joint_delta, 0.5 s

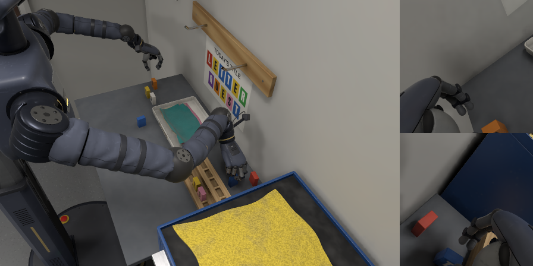R joints 61 17 -79 59 35 -100 125, 615 -213 81, 0 0 -100, 14 -99 0, 28, tips 15 25 124, 23 68 125, 6 68 125, -10 41 66, -21 39 59. L joints 17 71 -33 92 56 -41 24, 522 475 121, 0 0 -100, -100 -5 0, 32, tips 15 -23 124, 24 -71 125, 6 -71 126, -10 -40 66, -21 -39 59. Torso joints 744. Base. Camera 179 -794 1011, 30 63 -72, 92 -40 4

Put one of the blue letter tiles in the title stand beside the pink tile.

R491485498466492524496501t500500500i500500500m500500500r500500500l500500500 L500500500500500500500499t500500500i500500500m500500500r500500500l500500500 B500500500
